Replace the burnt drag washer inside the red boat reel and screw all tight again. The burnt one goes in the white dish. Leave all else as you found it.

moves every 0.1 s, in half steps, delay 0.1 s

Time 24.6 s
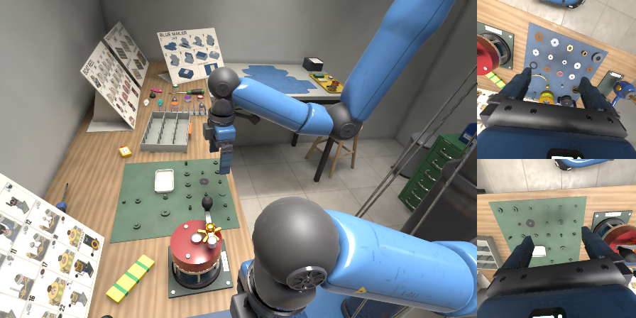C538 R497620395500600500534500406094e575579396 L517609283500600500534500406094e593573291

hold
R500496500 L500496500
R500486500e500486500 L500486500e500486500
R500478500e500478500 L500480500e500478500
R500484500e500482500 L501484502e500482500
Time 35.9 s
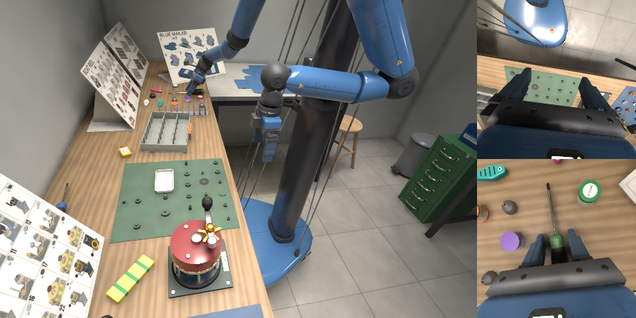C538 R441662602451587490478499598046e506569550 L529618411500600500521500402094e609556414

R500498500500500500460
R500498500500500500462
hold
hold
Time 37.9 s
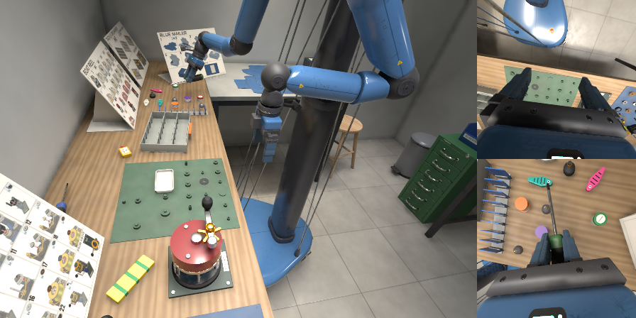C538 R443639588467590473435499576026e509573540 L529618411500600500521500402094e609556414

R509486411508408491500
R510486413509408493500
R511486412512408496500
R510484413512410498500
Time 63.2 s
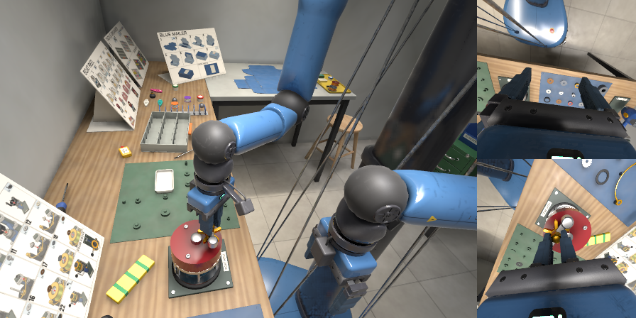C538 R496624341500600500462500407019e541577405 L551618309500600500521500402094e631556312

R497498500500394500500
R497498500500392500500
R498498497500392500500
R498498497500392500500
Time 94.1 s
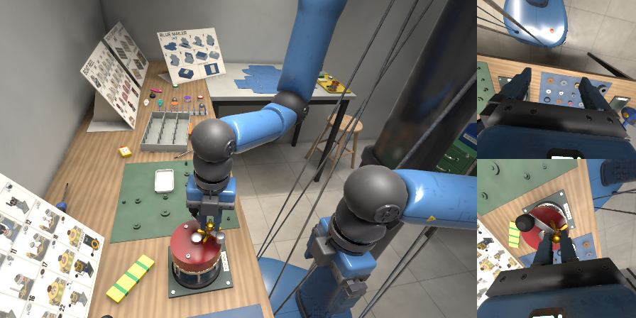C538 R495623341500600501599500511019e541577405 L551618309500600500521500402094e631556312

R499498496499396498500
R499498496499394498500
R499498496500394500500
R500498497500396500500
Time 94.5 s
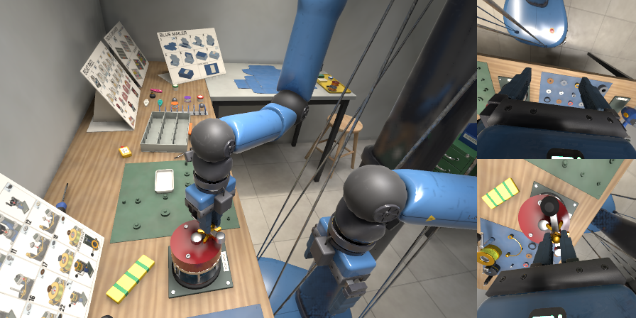C538 R495623341500600500562499579019e541577405 L551618309500600500521500402094e631556312

R500498497499402498500
R500498497499424498500
R500498497500452500500
R502496499500478500500
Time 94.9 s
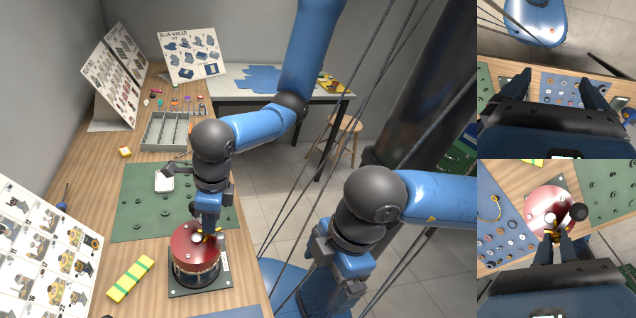C538 R495623341500600501499499600019e541577404 L551618309500600500521500402094e631556312

R502494499
hold
R500498500500500500500
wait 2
R497482500
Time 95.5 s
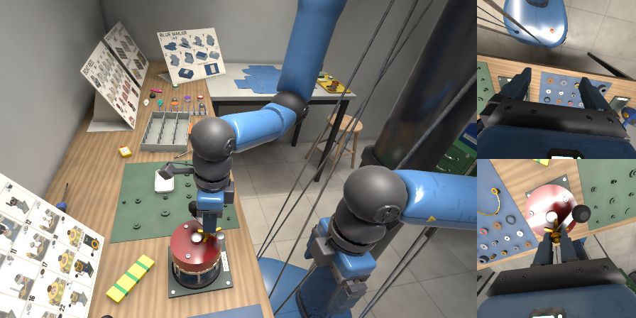C538 R495622340500600501496499600019e541577404 L551618309500600500521500402094e631556312

R491466505500502500500
R470470514500508500500
R449482525500514500500
R432496539500520500500
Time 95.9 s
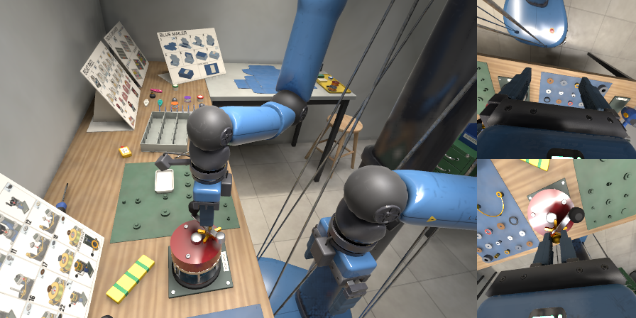C538 R492617342500600500499500600019e539577403 L551618309500600500521500402094e631556312

R424512553500522500500
R434530565501524502500
R453546576501524502500
R468556579501524502500
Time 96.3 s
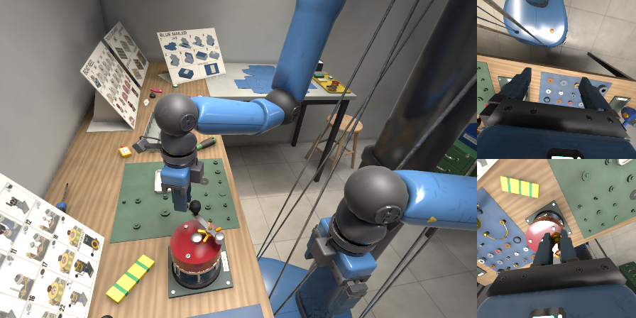C538 R477619352501600500515500599019e536576404 L551618309500600500521500402094e631556312

R474556580501524502500
R478558581501522502500
R478558579501522502500
R478558579501522502500
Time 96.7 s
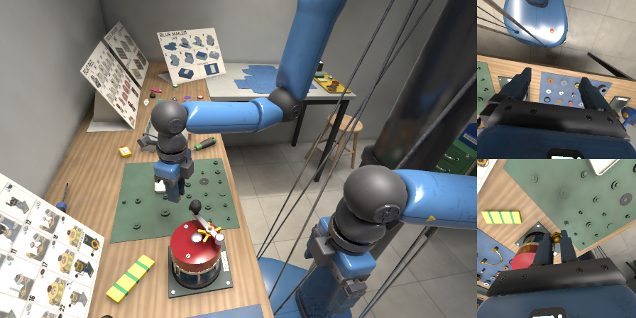C538 R470633372501600500535500594019e540577411 L551618309500600500521500402094e631556312

R478558579501522502500
R477560577501522502500
R479564570501520502500
R487568548501514502500
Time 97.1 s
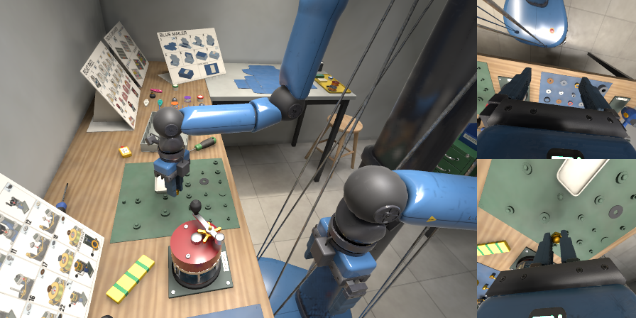C538 R465645387501600500548500588019e540578413 L551618309500600500521500402094e631556312

R495568522
R499552506
R500532500
R500520500
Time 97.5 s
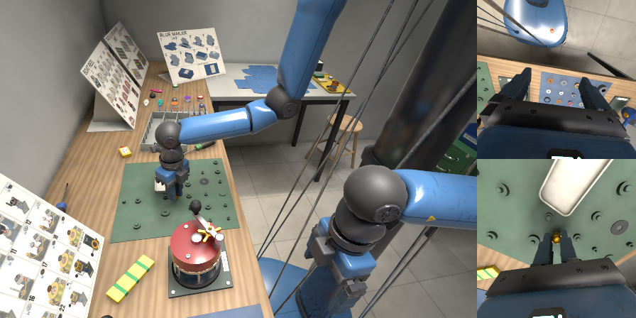C538 R463659394500600500554500584019e538577413 L551618309500600500521500402094e631556312

R500514500
hold
hold
hold
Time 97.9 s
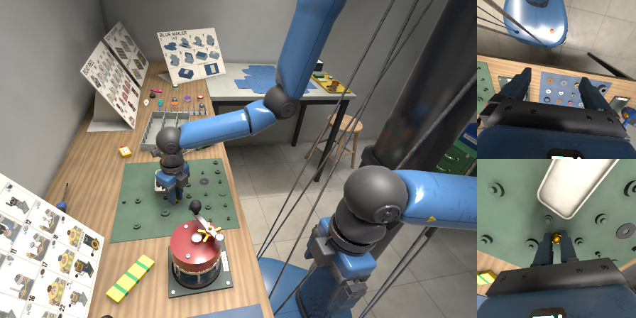C538 R463662394500600500554500584019e537577412 L551618309500600500521500402094e631556312

R500500500500502500514
R500500500500502500511
hold
hold
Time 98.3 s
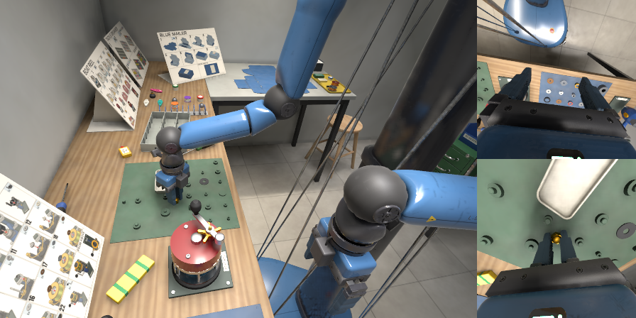C538 R463662394500600500554500584019e537577412 L551618309500600500521500402094e631556312

hold
hold
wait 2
R500480500
R502458499
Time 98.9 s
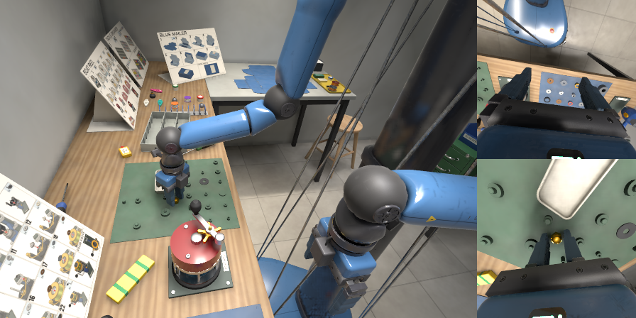C538 R463662394500600500554500584030e537577412 L551618309500600500521500402094e631556312

R503446495500510500500
R503442488500524500496
R507444474499552498500
R513448462499578498500
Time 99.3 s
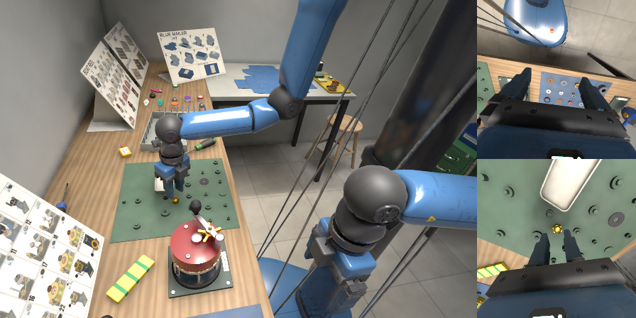C538 R464649392499600500566500576030e540578413 L551618309500600500521500402094e631556312

R514452453502592499500
R514452450500598500500
R514452450500602500500
R514454450499602498500
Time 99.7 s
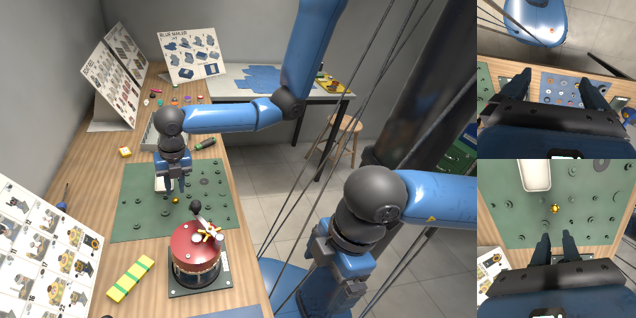C538 R467638382499600500599500515026e541578412 L551618309500600500521500402094e631556312

R514454450499602498500
R516452449500602500500
R516452449500602500500
R514452450499602498500
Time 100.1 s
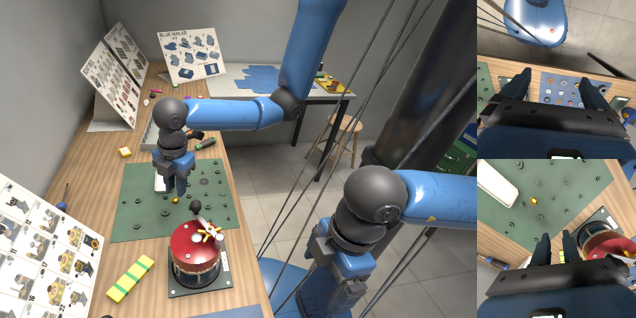C538 R470629372500600501586500449026e540577410 L551618309500600500521500402094e631556312

R514454450499602498500
R517454451500602500500
R519458454500600500500
R525466457498600501500
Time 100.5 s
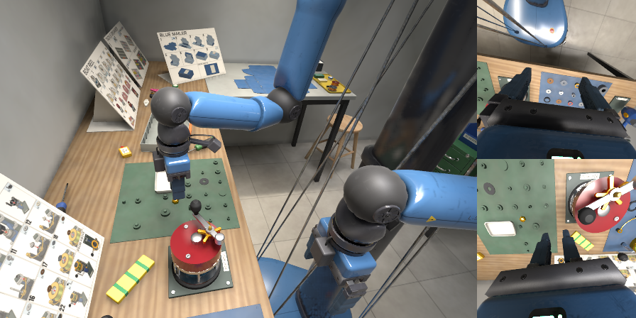C538 R474617359500600501517501401026e536577406 L551618309500600500521500402094e631556312

R533474461498602501500
R539482466499602498500
R546490471499602498500
R553498476500602500500
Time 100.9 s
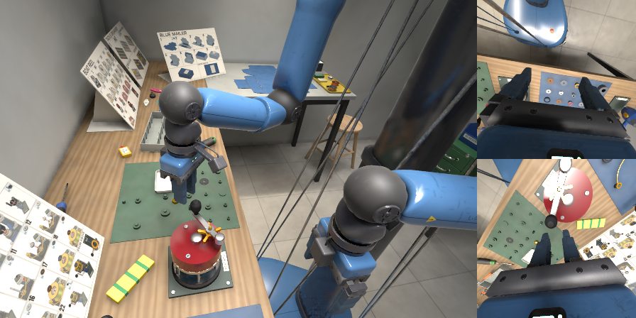C538 R482612351500600500443500418026e538577405 L551618309500600500521500402094e631556312

R554512478500598500500
R549524479499590498500
R533532487499558498500
R515534496500526500500
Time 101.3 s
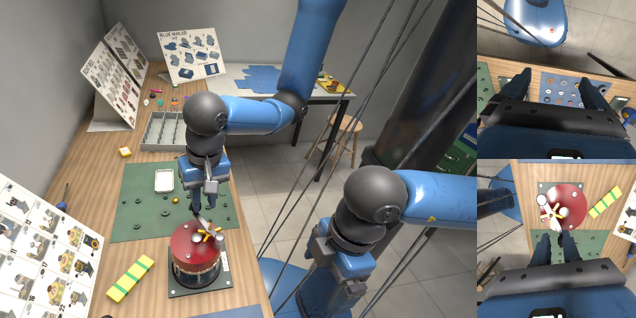C538 R492615347500600500405500468026e541577406 L551618309500600500521500402094e631556312

R504520499
R500506500
hold
hold
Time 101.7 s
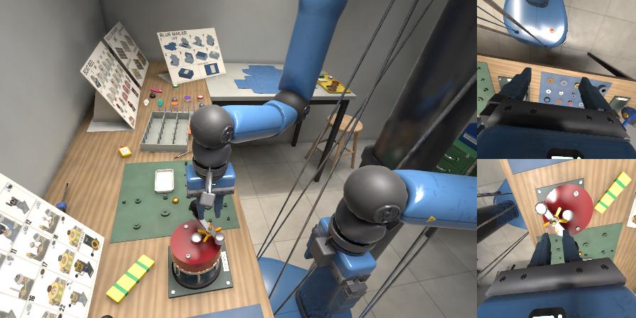C538 R494620346500600501402500479026e542577407 L551618309500600500521500402094e631556312

R495500497498470501500
R488500494498442501500
R488510494500438500500
R491522495500446500500
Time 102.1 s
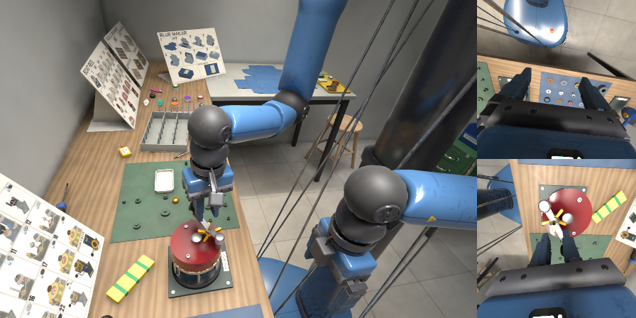C538 R492621345500600500415500448026e541577407 L551618309500600500521500402094e631556312

R495528497500468500500
R497526500
R500522500
R501518502
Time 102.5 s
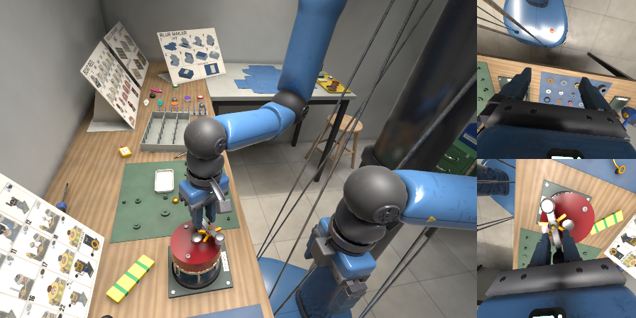C538 R491626345500600500423500436026e541577407 L551618309500600500521500402094e631556312

hold
R500502500
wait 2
R500498500500500500474
hold
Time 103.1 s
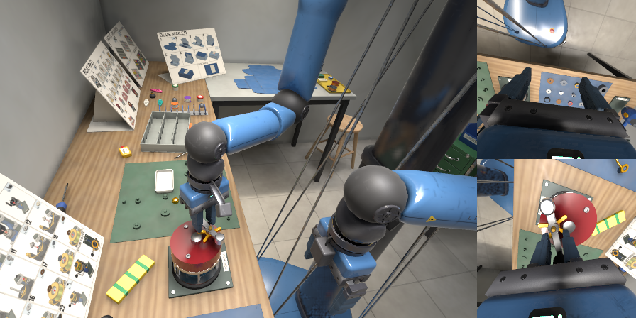C538 R492628345500600500423500437026e542577407 L551618309500600500521500402094e631556312

R500500500
hold
hold
hold
hold
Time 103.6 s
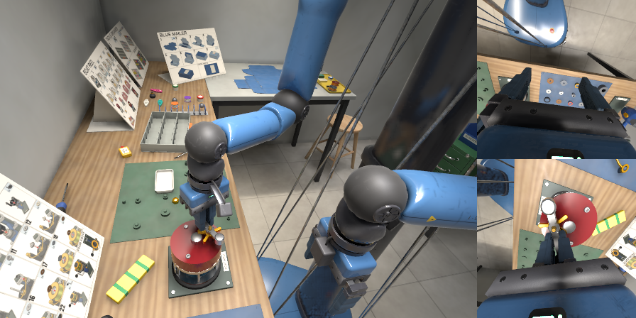C538 R492628345500600500423500436013e542577407 L551618309500600500521500402094e631556312

hold
R499480498
R496462501
R486460508500504500500
R472470520500508500500
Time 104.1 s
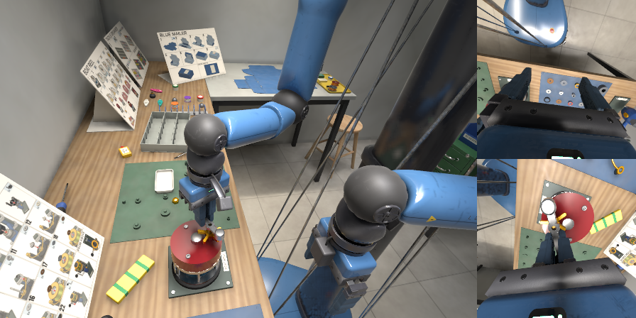C538 R491623345500600500423500437013e541577407 L551618309500600500521500402094e631556312

R456496535500514500500
R441522547500520500500
R431534555500522500500
R428536557501522502500
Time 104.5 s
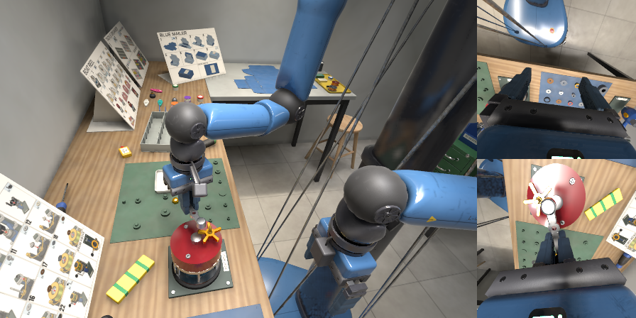C538 R478625355501600499414500448013e538577407 L551618309500600500521500402094e631556312

R427538556501522502500
R427538556501522502500
R428538557501524502500
R428538554501524502500
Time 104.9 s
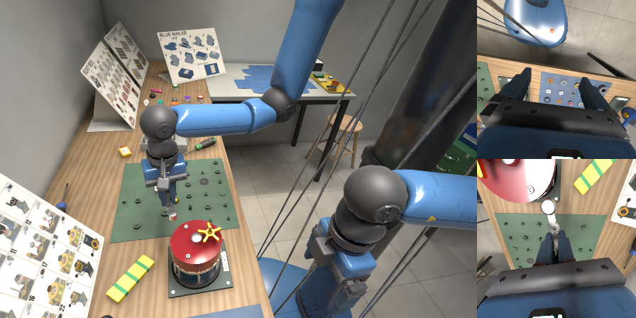C538 R462633368501600500407500464013e532576406 L551618309500600500521500402094e631556312

R431544552500522500500
R437554550500518500500
R456568535500512503500
R475576517500508503500
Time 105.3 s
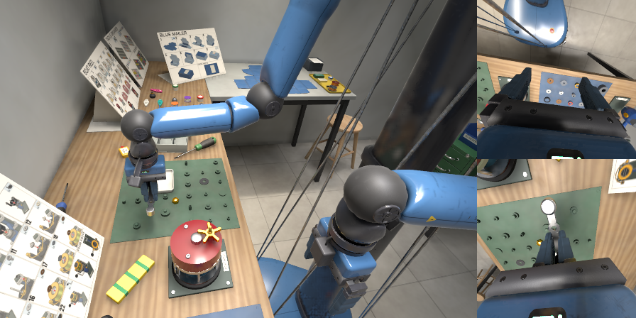C538 R449646378501600499403501477013e523574406 L551618309500600500521500402094e631556312

R489574506
R498566501501500502500
R502548499
R502528499
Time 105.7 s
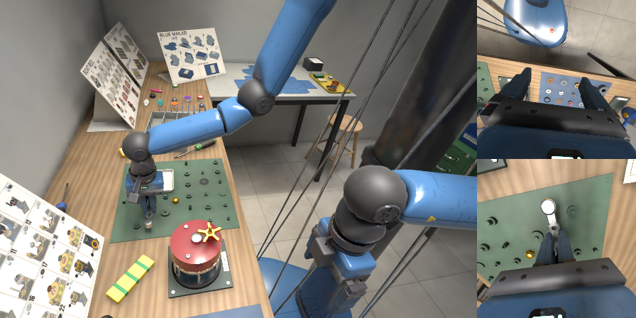C538 R448659379501600500402501479013e518572404 L551618309500600500521500402094e631556312

R500518500
R500514500
R500508500
hold
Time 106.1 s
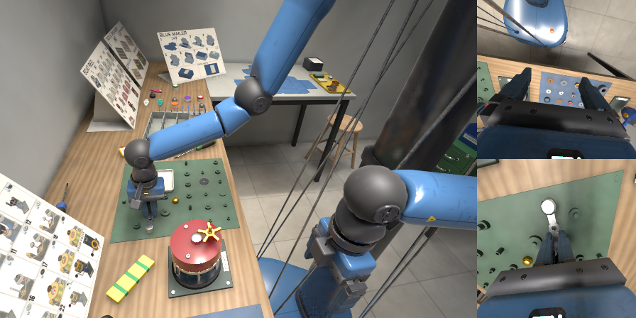C538 R448663379500600500402500479013e516571404 L551618309500600500521500402094e631556312

hold
R502500499500500500514
R502500499500500500513
hold
hold
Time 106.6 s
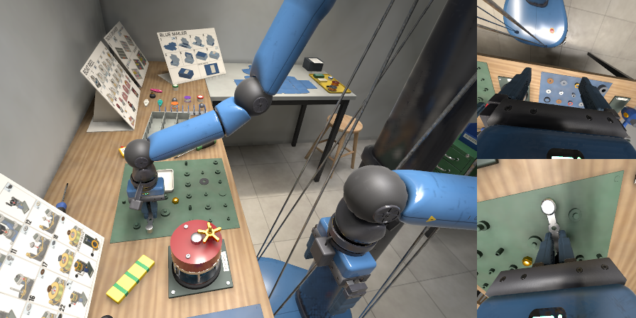C538 R448663378500600500402500479022e516571403 L551618309500600500521500402094e631556312

hold
hold
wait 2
R500482500
R500460500
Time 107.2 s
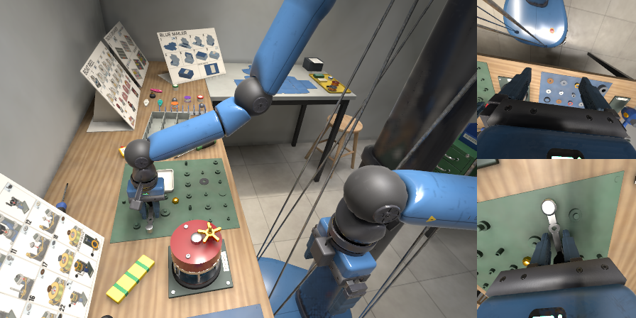C538 R448663378500600500402500479026e517572404 L551618309500600500521500402094e631556312

R501446502
R500440500
R505440496
R514442489500500500540
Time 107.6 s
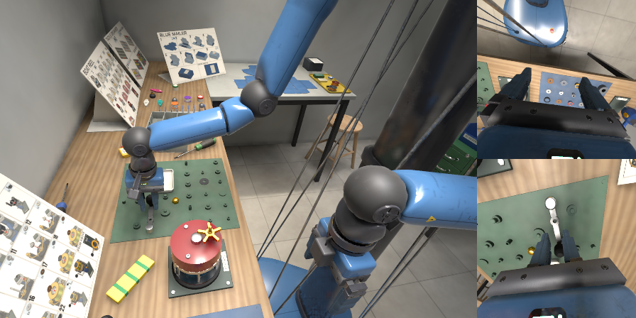C538 R448652378500600500402500479026e521573405 L551618309500600500521500402094e631556312

R530450476500500500540
R546458461502500499540
R561462451500500497540
R569458445499500498540
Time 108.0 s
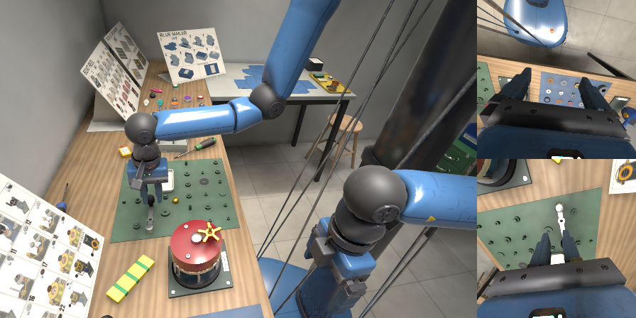C538 R454641373500600500402500479027e527575406 L551618309500600500521500402094e631556312

R572458443500500500526
R574458441
R572458440
R571458441
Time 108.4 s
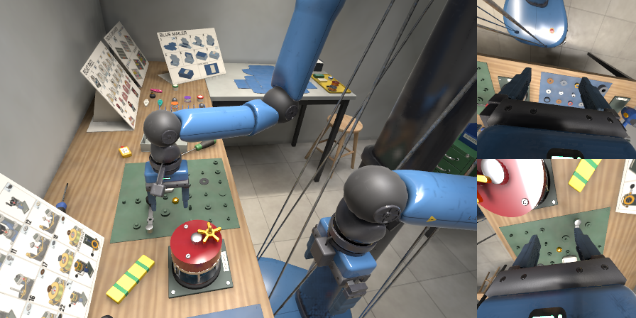C538 R470632361499600500402499478068e536577406 L551618309500600500521500402094e631556312

R572458443
R572458440
R571462441
R564470446
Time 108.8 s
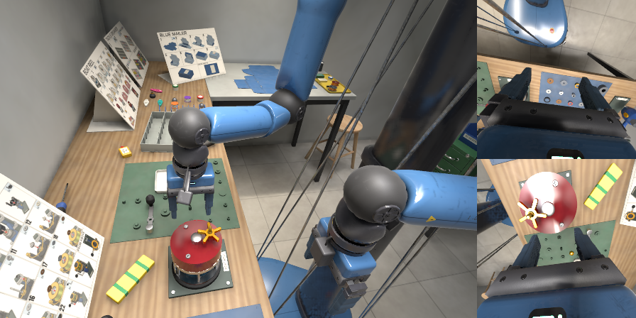C538 R485622348499600500402499478068e540577406 L551618309500600500521500402094e631556312

R543494464
R519516482
R506518495
hold
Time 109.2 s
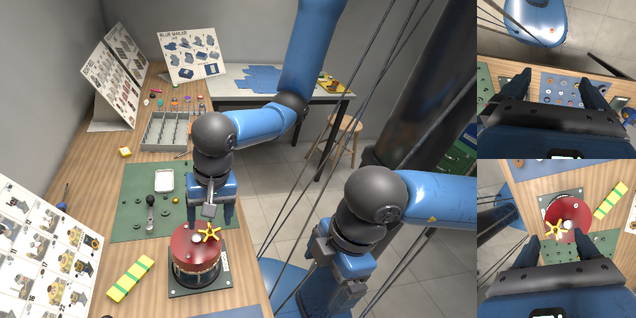C538 R495621340500600500402500478068e541577404 L551618309500600500521500402094e631556312

hold
hold
R500514500
R500530500
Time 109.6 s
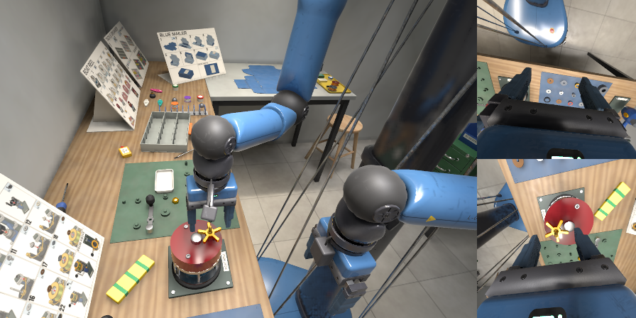C538 R495622340500600500402500478068e541577405 L551618309500600500521500402094e631556312

R500532500
R500526500
R500520500
R500516500
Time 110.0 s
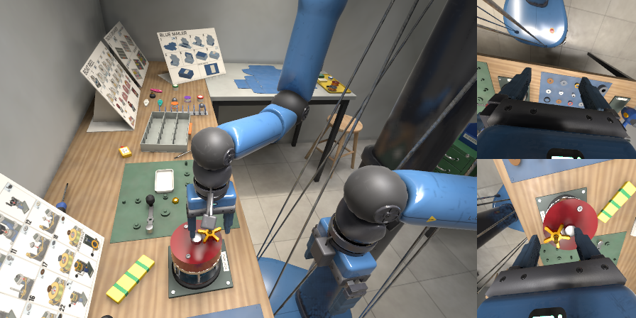C538 R495628340500600500402500478068e541577405 L551618309500600500521500402094e631556312

hold
R500502500
hold
hold
R501500502500500500460
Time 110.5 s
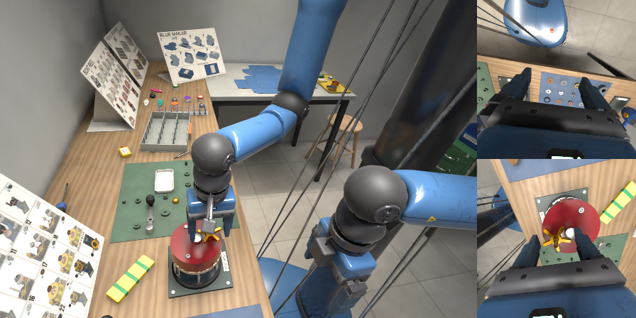C538 R495630340500600500402500478068e541577405 L551618309500600500521500402094e631556312

R501500502500500500460
R500500500500500500460
hold
R500498500500500500460
R499498498500500500490
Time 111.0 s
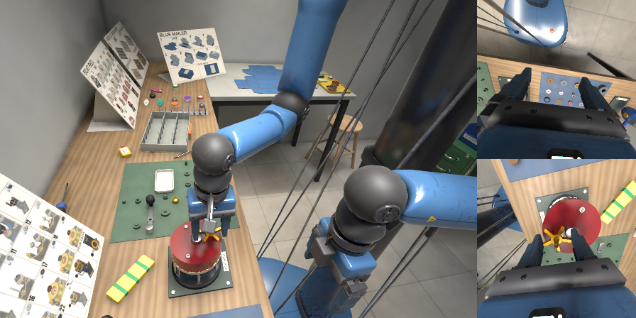C538 R495630341500600500402500479055e542577405 L551618309500600500521500402094e631556312

R499498498500500500490
R499498498498500501490
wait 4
R499498498500486500500
R499498498500464500500
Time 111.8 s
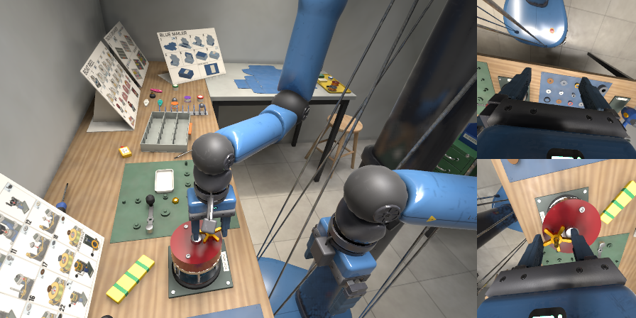C538 R495630341500600500403500477055e542577406 L551618309500600500521500402094e631556312

R499498498498432501500
R499498498500404500500
R499498498500390500500
R499498498498390501500
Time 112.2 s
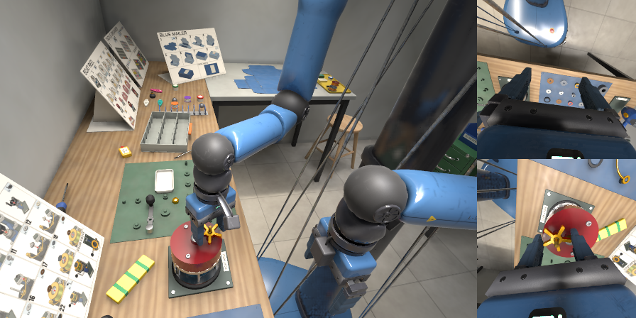C538 R495630341500600500438500422055e542577405 L551618309500600500521500402094e631556312

R499498498500390500500
R499498498500390500500
R499498498500392500500
R499498498500392500500
